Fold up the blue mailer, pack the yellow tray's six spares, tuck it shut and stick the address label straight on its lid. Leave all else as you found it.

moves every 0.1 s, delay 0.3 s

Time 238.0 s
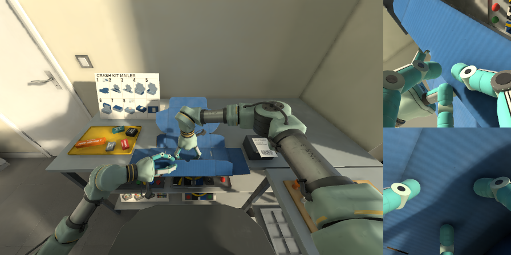C542 R494637350499600499501499400065t500459646i536520646m465520647e558561327 L478625329580540545465592481017t500514646i514493647m484489648e396632249 E500542

L501502477510494482500t500504501m506509496
L502504468513493477500
Rt500493502i514511502 L502509465514494475500t500500499m505510496
Rm494503501 L501514467514496476500t500497499m505512495e535507430
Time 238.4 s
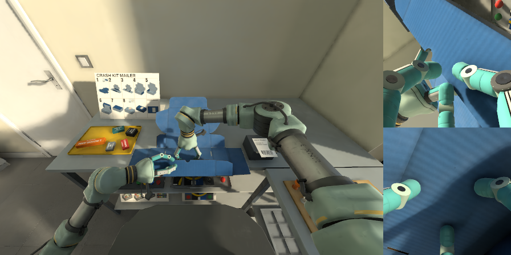C542 R494637350499600499501499400066t500460646i536520646m464521647e558561326 L478625327581535547469594484017t500516647i514493647m484490648e398634245 E500542

R502517496498499500500t500499501i502503502m501500501 L493518473513499478500m505513495e533504447
R502517496t500505500i493498500m507496499 L477521476511501481500m505513495e525501461
Rt500509499i488494498m512493498 L463515480507505489500m500506499
Rt500509498m513493497 L456507485499509504500m498499502
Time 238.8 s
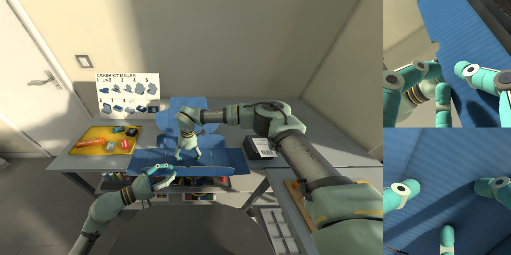C542 R494637350500600499501499400067t500459646i536520646m463521646e558561327 L478624317583503556497600500018t500517647i514493647m488486647e407638220 E500542

Rm509495498 L458499492491513519500m496494503
Rt500505500i494496500m501500500 L464495498486515529500m497493503
Rt500503501i499499501m496502501 L470493504485515531500m497495502e415446547
Rt500501501i501500502m495503502 L475492514486515530500m497496502
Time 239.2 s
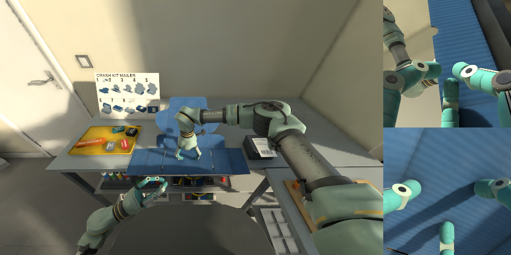C542 R494637350500600500502500400057t500461646i533520645m472516645e557561327 L468629310584486552511599508011t500516647i514493647m490500644e408636210 E500542

Ri502501502m494504502 L481492527489513524500
Rt500500501i503501502m494504502 L488492541493511515500m497498501
Ri503502502m493504502 L498493550497510507500
Ri504502502 L507494554499510503500
